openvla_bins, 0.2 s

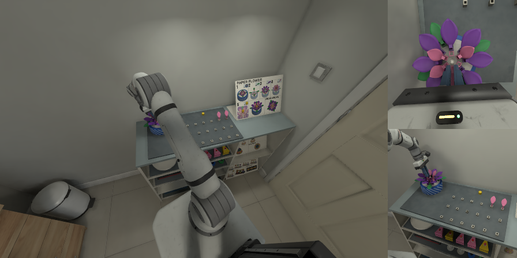R -269 -90 895, 27 59 76, 32 69 -65, 7. Camera 724, 0 -68 -73

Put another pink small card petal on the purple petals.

128 129 129 128 128 128 0
